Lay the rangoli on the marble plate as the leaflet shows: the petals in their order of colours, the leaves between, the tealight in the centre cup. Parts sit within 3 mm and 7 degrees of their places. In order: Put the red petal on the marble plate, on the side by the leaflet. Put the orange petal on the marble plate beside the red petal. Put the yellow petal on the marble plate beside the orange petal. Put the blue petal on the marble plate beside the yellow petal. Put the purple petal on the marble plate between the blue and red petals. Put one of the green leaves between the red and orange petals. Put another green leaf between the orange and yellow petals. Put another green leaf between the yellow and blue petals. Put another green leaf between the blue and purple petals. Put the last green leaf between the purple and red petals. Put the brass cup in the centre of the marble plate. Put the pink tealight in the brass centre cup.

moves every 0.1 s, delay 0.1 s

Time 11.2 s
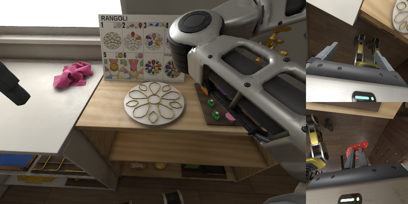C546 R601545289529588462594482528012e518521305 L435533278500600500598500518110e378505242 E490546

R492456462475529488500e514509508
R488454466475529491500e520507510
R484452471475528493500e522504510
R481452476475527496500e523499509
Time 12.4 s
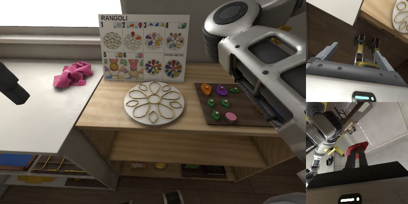C546 R579492265465517408584462461012e536519311 L435533278500600500598500518110e378504242 E490546

R493491501497504501500e502498500
Re501499500
hold
hold
R500500500500501500500
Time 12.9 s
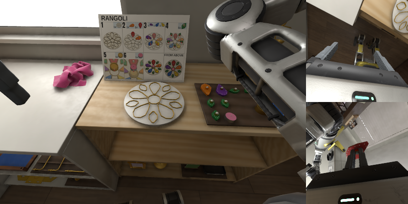C546 R577489265460513409582462458012e537518311 L435533278500600500598500518110e378504242 E490546

R498499501500502500500
R494499502500503498500e503508502
R484500505499508494500e514524506
R474501509498514491500e534545509 Le500500500
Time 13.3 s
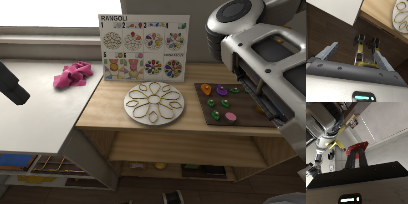C546 R574489266456514411579459455012e540523313 L435533278500600500598500518110e378505242 E490546

R465503514498518488500e556559506
R459506520499520486500e569556497
R458510525499520485500e571541488
R460513528500518485500e561525484
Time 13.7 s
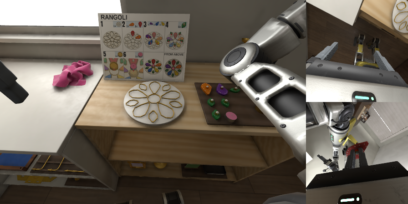C546 R561489271440521423559447439012e559540313 L435532278500600500598500518110e378504242 E490546

R464516532502516486500e553511483
R469518535504513487500e548499483
R475521537507511489500e543491483
R480524539509509490500e537486484
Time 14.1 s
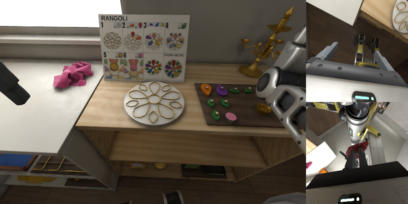C546 R545497285431538439531439427012e583547306 L435533278500600500598500518110e378505242 E490546

R484529541511506490500e532482485
R487532543512504491500e524482488
R490534543513503492500e515485492
R491535542514503492500e508488496
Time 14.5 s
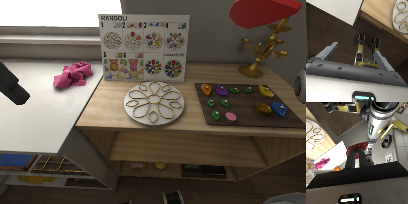C546 R537509303433556452515447417012e596541300 L435533278500600500598500518110e378504242 E490546

R491535541514503491500e506487497
R490535541514503490500e506484497
R489536539513504490500e503485499
R488536536511505489500e499486502
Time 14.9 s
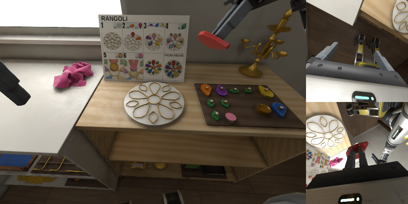C546 R532528324442575468504464407012e598534300 L434533279500600500598500518110e377504244 E490546

R485535533510506487500e492492506
R482534530508508486500e485496511
R478533527506510485500e480498513
R476533524505512483500e475499515
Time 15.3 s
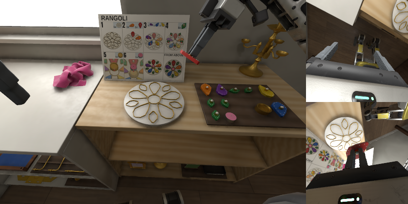C546 R527542335454587481492475404012e595531302 L435533278500600500598500518110e378504242 E490546

R474532521503513482500
R473531520503513482500
R474530520503513482500
R475530520504513483500
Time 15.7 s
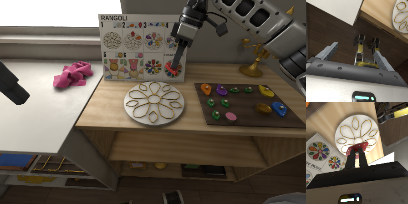C546 R516557345477597492469484406012e582531309 L435533278500600500598500518110e378504242 E490546

R476531522504511487500
R478532522504508490500
R482533521503505494500
R484532519503502497500
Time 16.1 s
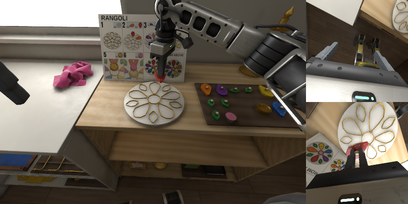C546 R506573355499600498451498413012e562532314 L435533278500600500598500518110e378504242 E490546

R489528514
R494523508
R497514504
R498506502
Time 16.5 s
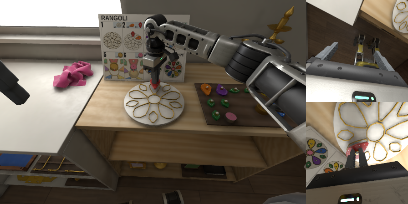C546 R502585360501600500450500413012e557536314 L435533278500600500598500518110e378504242 E490546

R499502501
R500502501
hold
R500501501
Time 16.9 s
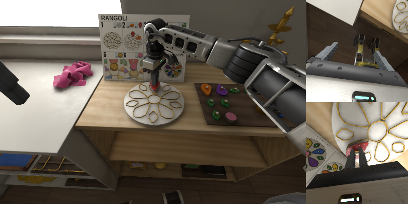C546 R502587361500600500450500413012e557537314 L435533278500600500598500518110e378504242 E490546

hold
hold
hold
R500502499
R500504498500501500500
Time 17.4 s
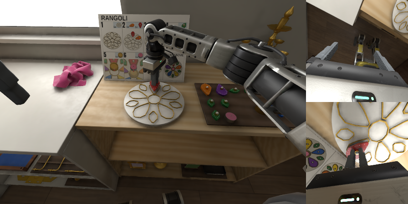C546 R502587361500600500450500413012e556537314 L435533278500600500598500518110e378504242 E490546

R500506499
R500506500
R500506499
R500505499500500500520
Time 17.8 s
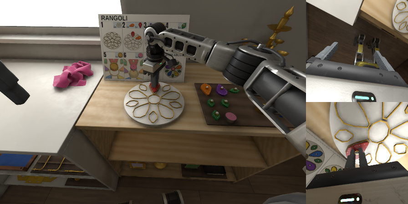C546 R502589360500600500449500414012e557538314 L435533278500600500598500518110e378504242 E490546

hold
hold
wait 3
R500498500
R500494501
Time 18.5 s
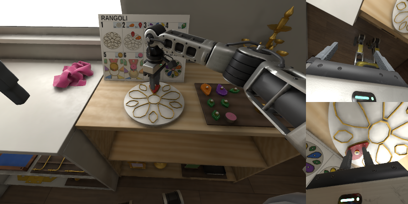C546 R502590360500600500449500414032e557539314 L435533278500600500598500518110e378504242 E490546

R501487501
R505482500500498500500
R516482499500494500500
R530485498500490500500
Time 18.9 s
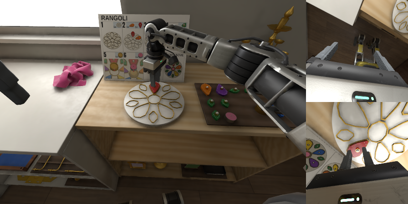C546 R503584360500600500452500412032e560536314 L435533278500600500598500518110e378504242 E490546

R545491497500485500500
R556497497499481500500
R562501498499479500500
R564503499500478500500
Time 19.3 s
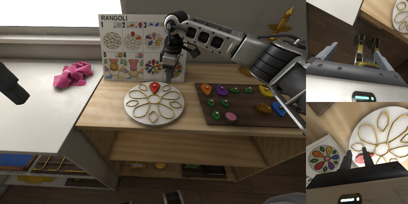C546 R525581359500600500475500403032e580535309 L435533278500600500598500518110e378504242 E490546

R565505499500477500500
R563506499499478500500
R553505498499481500500
R541505498500485500500
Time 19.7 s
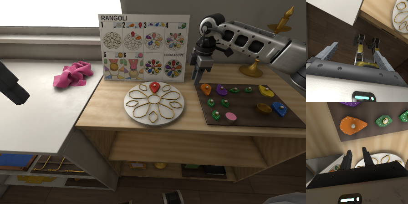C546 R550583359500600500504500400032e594536302 L435533278500600500598500518110e378504242 E490546

R526504499500490499500
R514502500500495499500
hold
R501500500
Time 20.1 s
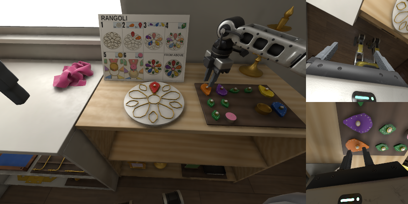C546 R563584358500600500521500402032e601536297 L435533278500600500598500518110e378504242 E490546

hold
hold
R500504500
R500509499
R501513499
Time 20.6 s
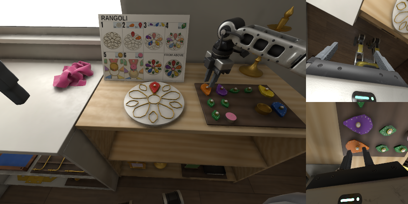C546 R563586358500600500521500402032e601536297 L435533278500600500598500518110e378504242 E490546

R501514499
R500511500
R500507500
hold
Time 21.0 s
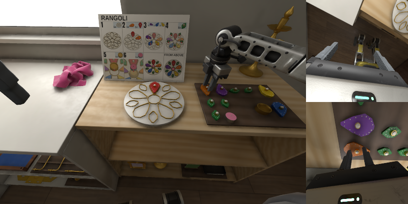C546 R563591358500600500521500402032e601538297 L435533278500600500598500518110e378504242 E490546

hold
R500500500500500500468
hold
hold
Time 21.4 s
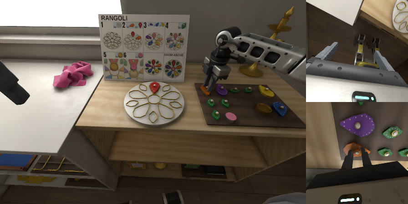C546 R563591358500600500521500402012e601538297 L435533278500600500598500518110e378504242 E490546

hold
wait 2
R500492500
R499485500
R499482500
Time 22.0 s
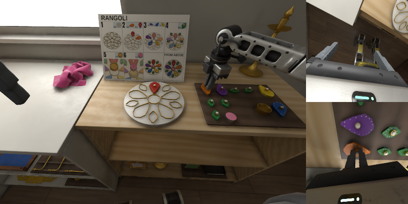C546 R563588358500600500521500402011e601537297 L435533278500600500598500518110e378504242 E490546

R500483500
R500490500
hold
R500500500
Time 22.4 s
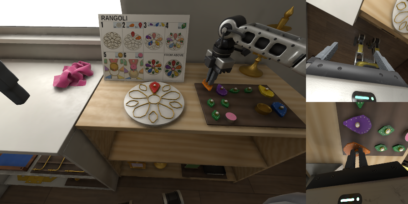C546 R563583358500600500521500402011e601536297 L435533278500600500598500518110e378504242 E490546

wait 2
R498499499500502500500
R493499498500505500500
R482497496500513500500
R472495493500521500500
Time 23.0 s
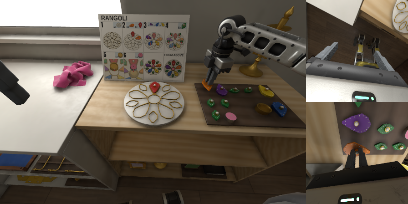C546 R561583357500600500517500401011e601536297 L435533278500600500598500518110e378504242 E490546

R462494490500529500500
R455495488500535500500
R452498487500537501500
R452500487500537501500
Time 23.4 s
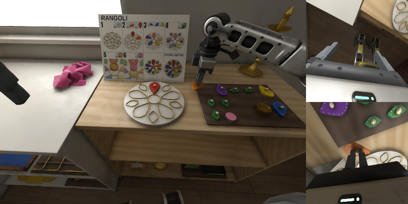C546 R543581353500600500468500405011e592536303 L435533278500600500598500518110e378504242 E490546

R454502487499536500500
R458504489500533500500
R468507492500525500500
R479510495500516500500
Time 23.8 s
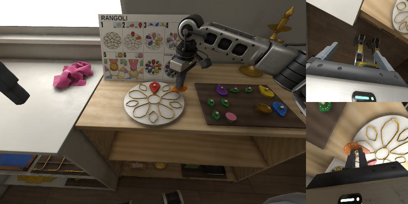C546 R523582347500600500426500433011e582538308 L435533278500600500598500518110e378504242 E490546

R489511497500509501500
R496510499
R500506500
R500503501
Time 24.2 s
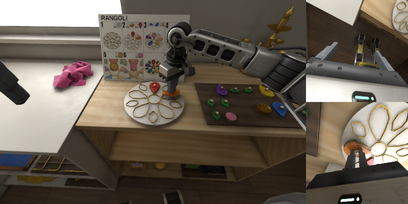C546 R519586346500600500418500442011e580540309 L435533278500600500598500518110e378504242 E490546

R500502500
R500502500
R501502500
hold
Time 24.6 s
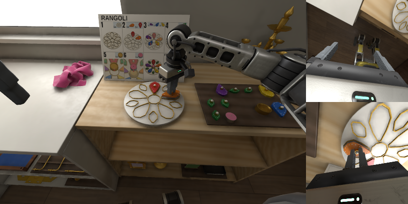C546 R519587346499600500419500442011e580541309 L435533278500600500598500518110e378504242 E490546

R500501500
hold
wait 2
R500502500
R500505499500499499500
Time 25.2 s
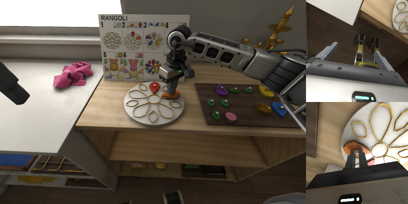C546 R519588346499600500419500442011e581541309 L435533278500600500598500518110e378504242 E490546

R500506499
R499505500500499500521
hold
hold
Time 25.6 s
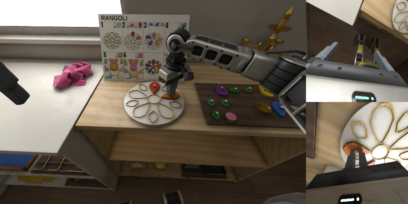C546 R519590346500600500419500441022e580542309 L435533278500600500598500518110e378504242 E490546

R500500500
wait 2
R500498500
R500494501
R501487501
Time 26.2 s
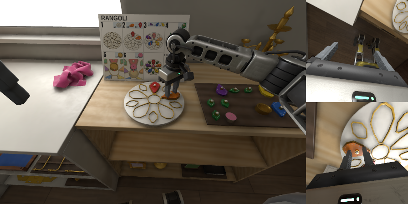C546 R519590346500600500419500441032e580542309 L435533278500600500598500518110e378504242 E490546

R505481500500498500500
R517481501500492500500
R531486503500485500500
R547494503500477500500
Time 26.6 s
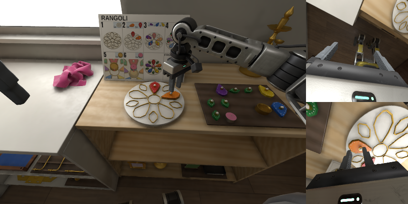C546 R527582347500600500427500431032e586538307 L435533278500600500598500518110e378504242 E490546

R559499504500471500500
R567500505500468500500
R570500506500466500500
R570500506499466500500
